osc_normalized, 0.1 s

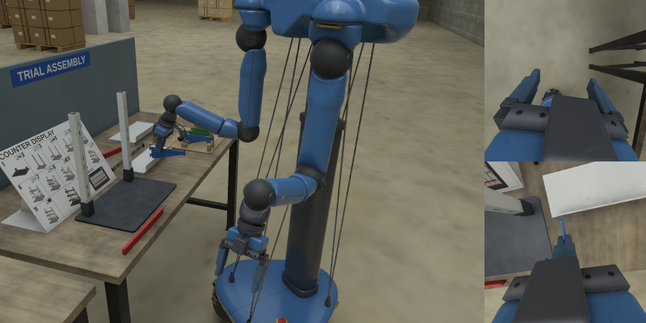R 375 -444 865, 22 -24 -95, -71 -70 1, 2. L 462 396 860, 31 14 -94, 51 -86 4, 94. Base. Camera 855 1041 1537, -47 -77 -42, -86 50 4

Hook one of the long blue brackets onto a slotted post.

[0.109, 0.095, 0.000, 0.000, 0.000, 0.000, 1.00, 0.000, 0.000, 0.000, 0.000, 0.000, 0.000, -1.00, 0.000, 0.000, 0.000]
